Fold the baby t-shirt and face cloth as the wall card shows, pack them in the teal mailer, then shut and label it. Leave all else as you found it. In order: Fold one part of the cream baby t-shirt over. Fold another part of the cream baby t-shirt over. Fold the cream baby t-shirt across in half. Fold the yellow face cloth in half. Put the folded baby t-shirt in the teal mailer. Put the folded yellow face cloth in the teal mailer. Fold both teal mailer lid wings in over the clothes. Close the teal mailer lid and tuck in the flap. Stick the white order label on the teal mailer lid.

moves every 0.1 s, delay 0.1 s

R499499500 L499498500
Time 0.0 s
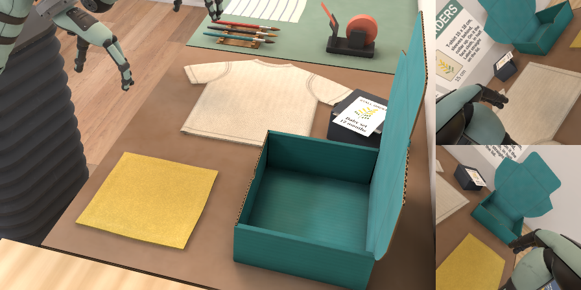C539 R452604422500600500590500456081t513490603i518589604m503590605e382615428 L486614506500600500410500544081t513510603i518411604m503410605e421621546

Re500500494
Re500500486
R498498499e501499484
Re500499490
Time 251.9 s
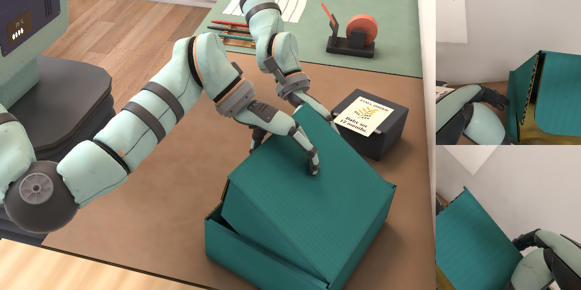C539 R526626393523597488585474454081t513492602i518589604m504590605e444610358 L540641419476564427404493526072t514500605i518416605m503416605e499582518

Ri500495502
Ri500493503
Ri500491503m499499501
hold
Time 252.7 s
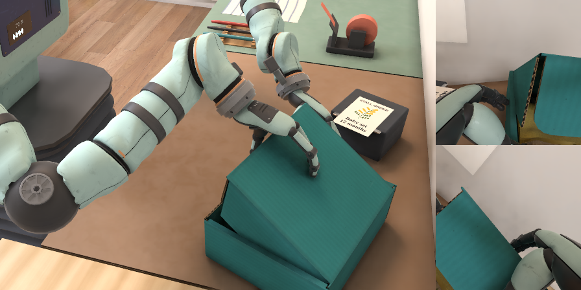C539 R526626393523597488585474454081t513492602i518587605m503589606e444610358 L540641418476564427404493526072t514500605i518416605m503416605e499582517

Ri500490502m500500499
hold
Ri499490502m500501500
Ri499490502
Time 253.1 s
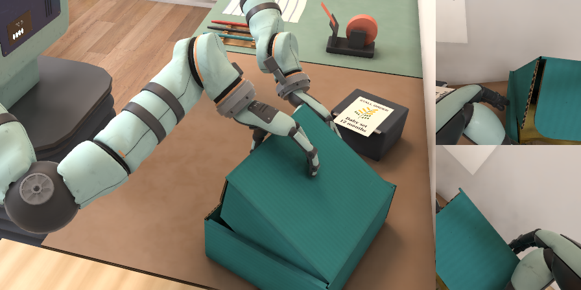C539 R526626393523597488585474454081t513490603i518585605m503589605e444610358 L540641419476564427404493526072t514500605i518416606m503416605e499582518

Ri499489502 Li501503500
hold
Ri500490502 Lt494501500i501502500
Li502500499
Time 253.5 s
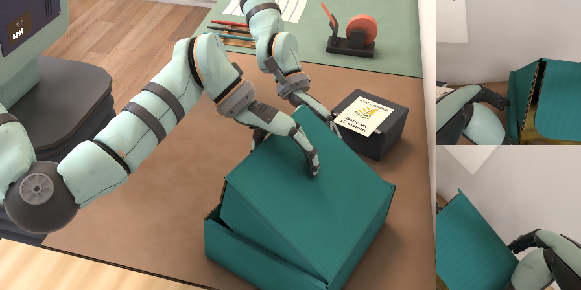C539 R526626393523597488585474454081t513490603i517584605m503589606e444610358 L540641419476564427404493526071t513500605i518418606m503416605e499583518

Li502499499
Rt498504500 Li502499498
Li501498497
Lt495500499i501498497
hold
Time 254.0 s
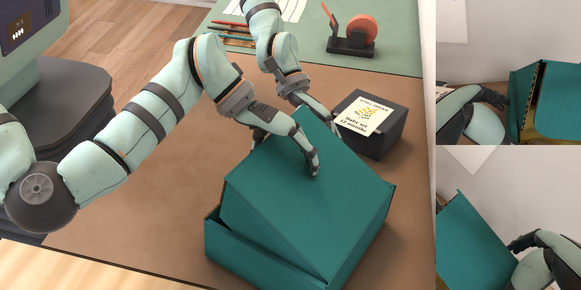C539 R526626393523597488585474454081t513491603i518583606m503589606e444610358 L540641419476564427404493526073t513501605i518416606m503416605e499582518

Li501500500
Li500502501
R499501500500500500500 Li500502502
R498502500499500500500
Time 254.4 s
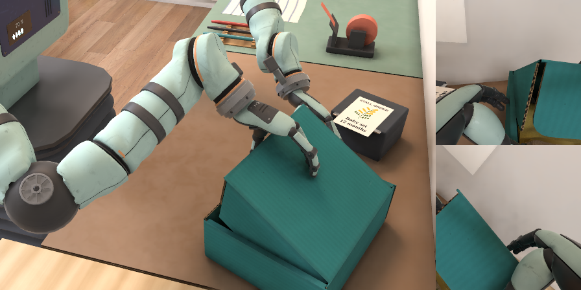C539 R526626393523597488585474454081t513492603i518583606m503589606e444610358 L540641418475564427404492526072t513499605i519415603m503416605e499582517

R497504500499500500500t499503500 Li500500501
R497505500499500499500
R497506499498500498500 Li499500501
R497507499498500498500
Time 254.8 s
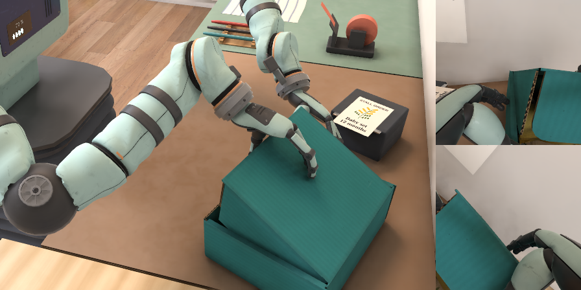C539 R525627393525596487584472454081t513492602i518583606m503589606e444611358 L540641419476564427404493526072t513500605i518415605m503415605e499582518

R497507500498500497500t499502501 Lt496502500i500501501
R497507500497500497500 Li500502500
R497507500497500497500i498492501
R498507500498500497500 Lt496501499i500502500
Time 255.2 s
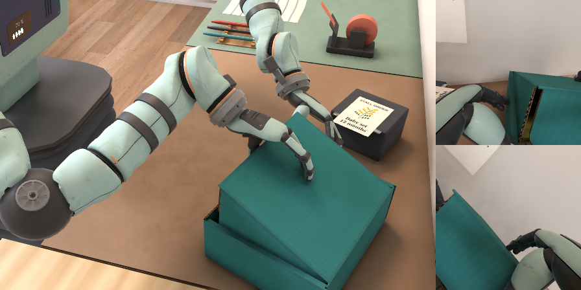C539 R524630393530594483583465455081t513490602i519582606m503589606e442613357 L540641419476564427404493526073t513500605i518415605m503416605e499582517

R498505499498500498500
R498503499
Ri498493501
R499501499500500500500t498503500
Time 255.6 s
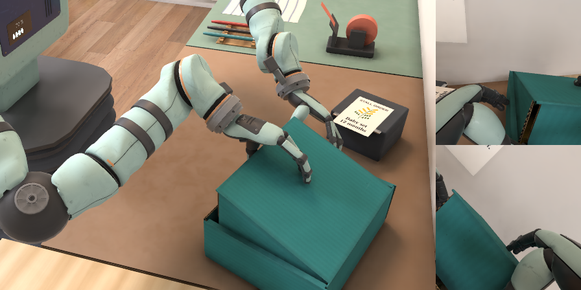C539 R524632394534592480581461457081t514491603i518582606m503589606e441614357 L540641419475564427404493526072t514500605i517415605m503416605e499582517

hold
hold
Li501502501
hold
hold
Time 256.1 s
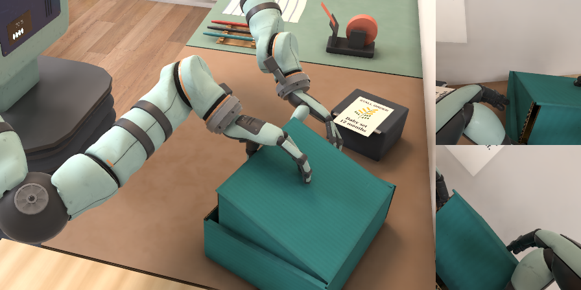C539 R524632394534592480581460457081t513492603i518582606m503589606e441614357 L540641419475564427404493526072t514500605i518415605m503416605e499582517

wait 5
Li500502500
Rt498503500
hold
hold
hold
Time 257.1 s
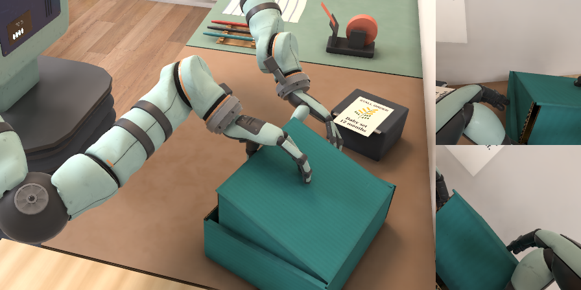C539 R524632394534592480581460457081t513492602i518582606m503589606e441614357 L540641419476564427404493526072t514500605i518415605m503416605e499582517

hold
hold
Lt495501499
Li500502501
hold
hold
Ri498492501
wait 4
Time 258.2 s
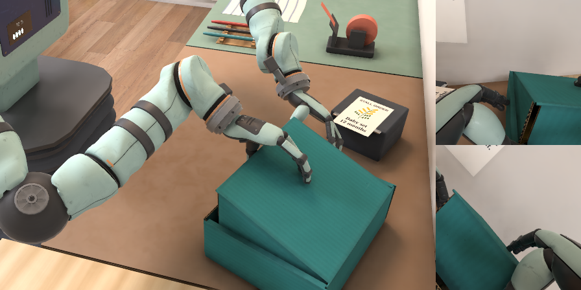C539 R524632394534592480581460457081t513492602i517581606m503589606e441614357 L540641418476564427404493526071t514499605i517416606m503416605e499582517

Li501502500
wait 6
Ri499492501
hold
hold
hold
Li500502501
hold
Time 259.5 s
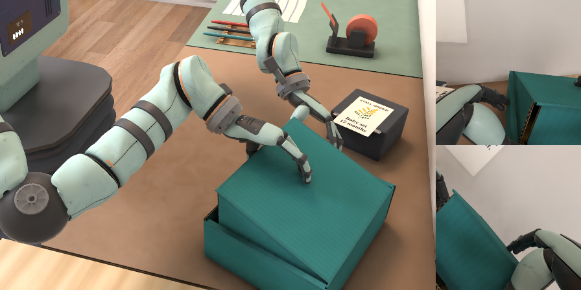C539 R524632394534592480581460457081t513492602i517581606m503589606e441614357 L540641418475564427404493526071t514499605i518416605m503416605e499582517

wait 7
Li501501500
hold
hold
hold
hold
hold
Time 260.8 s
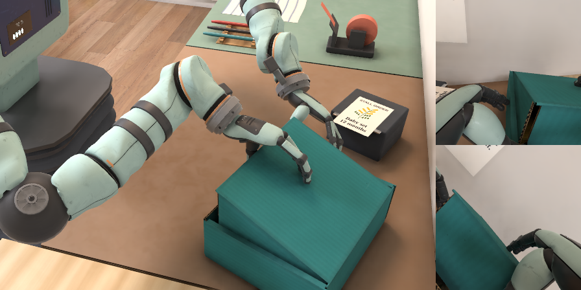C539 R524632394534592480581460457081t513492602i517581606m503589606e441614357 L540641418476564427404493526072t514499605i518415605m503415605e499582517

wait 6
Li500502501
hold
hold
Lt494502499
hold
hold
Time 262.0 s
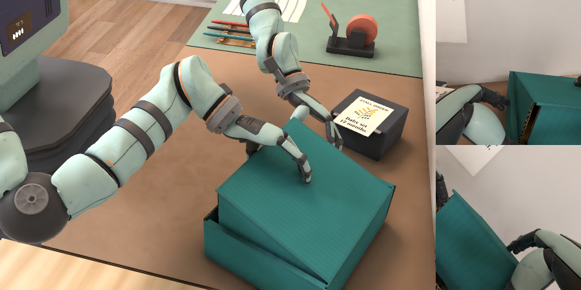C539 R524632394534592480581460457081t513492602i517581606m503589606e441614357 L540641418476564427404493526071t513499604i517416606m503415605e499582517

hold
hold
Li501501500
hold
hold
Lt495502500i501501500
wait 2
L500497502t495501499
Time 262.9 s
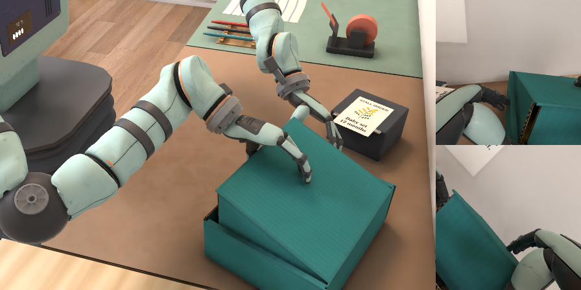C539 R524632394534592480581460457081t513492602i517581606m503589606e441614357 L540641418476564427404493526072t513500605i518415605m503416605e499582517

L503494504
L505491505i500501500
L505490506i499500500
Rt499502500 L505489507i499499500
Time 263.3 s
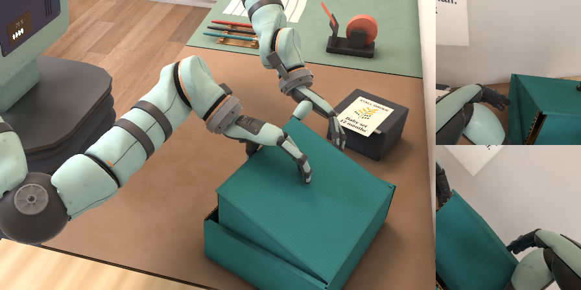C539 R524632394534592480581460457081t513492602i517581606m503589606e441614357 L541639420475564427404493526073t512502604i518417605m503416605e499579518

L504489508t497499500
R499500499501500502500 L501490508501500498500t500501501
R498499499503500504500 L498490508501500496500t503504501
R498499500503500505500i500492502 L495490509501499494500
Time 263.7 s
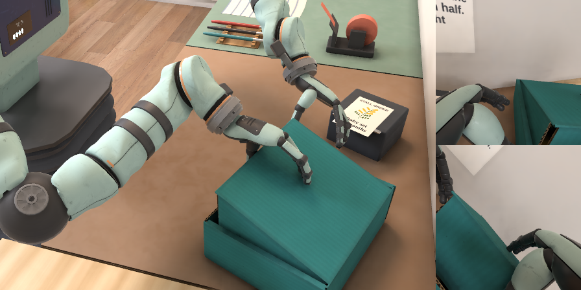C539 R524632393533593481582462457081t513492602i517581606m503589606e441614357 L543635423477565428404495526074t509502604i518415605m503416605e500575520

R498500501503500505500 L493490511502498491500t503503500
R498499501504500506500i500493501e504496501 L493489512503498488500
R498499500505500507500 L492489512504497486500e495513518
R498500500505500507500i500494501 L491490511504496485500
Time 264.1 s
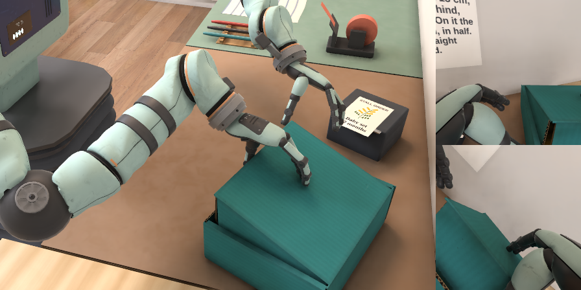C539 R523632394525596486584471455081t513492602i517582606m503589606e442613357 L541631428490571430403508523078t513506605i518416605m503415605e498581529

R498501500505500506500i500494501 L492490511504496484500
R499501501504500506500 L493492511504497484500
R499502500504500506500t500502501 L493494511504497484500
R498502500504500505500i500494501 L495495511504496484500
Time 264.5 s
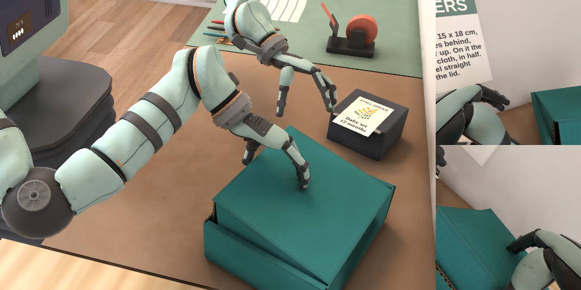C539 R523633394517598492586482453081t513492602i517582606m503589606e443613358 L539628434511576436407530519078t513506605i518416605m503415605e495586536

R498502500504500505500 L497497509503496485500
R498502500503500505500 L498499509503497485500
R499502500503500505500 L499501509504497485500e496511503
R499502501503500504500i500496501 L501504509504496485500e496512501
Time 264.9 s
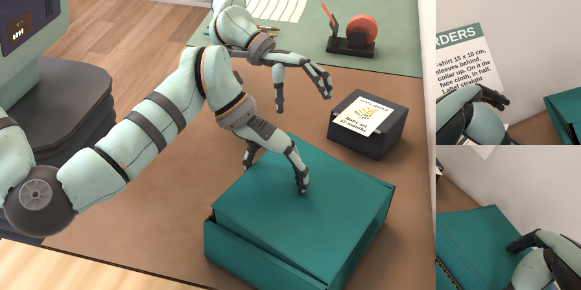C539 R523634394510600497587490453080t513493603i517581606m503589606e443613358 L538627439533574441415550517078t513506605i518416605m503415605e492592540

R499502500502500503500 L502507509504496485500
R499501500502500503500 L502508509504496484500
R499501500502500503500t500501500 L502510510504496484500
R499501500i500497500 L502511510504497484500
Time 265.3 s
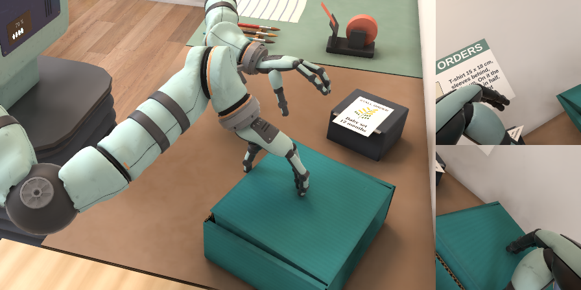C539 R522635394505600500588495452080t513493603i517581606m503590606e444612359 L540630443550569448426566516078t513506605i518416605m503415605e490599541

R499501500501500501500 L502511509504497484500
Ri500498500 L501511508504496485500e495514497
Rt501501500m501500500 L501511508503496486500e496512496
Ri500498501 L502509507503497488500
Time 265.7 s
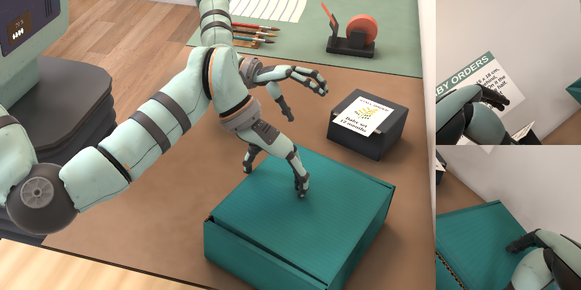C539 R522635394504600501588497452079t513493603i517580606m503590605e444612359 L542635447570556456445582518078t513506605i518416605m503415605e487606541

L501508506503498489500
Ri500499500m500500499 L501507505502498491500
L501505504502498493500
Ri500500499 L500502503
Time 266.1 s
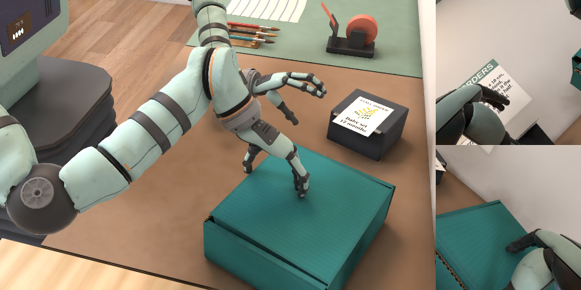C539 R522635394504600501588497452079t514493603i518580606m504590605e444612359 L543639450579547461458588519078t513506605i518416605m503415605e485611540

Rm500500501
Ri500499501m500500501
Ri500498501
Rt500501500
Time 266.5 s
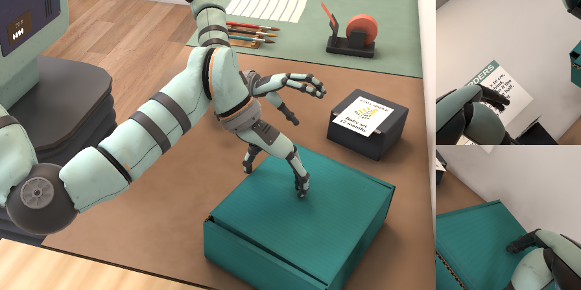C539 R522635394504600501588497452079t514493603i517581606m503590605e444612359 L543640451580545462459589520078t513506605i518416605m503415605e484611539

Rt499498501i500500499
Rt499497501
Rt499497500 L500498500
Ri500498501
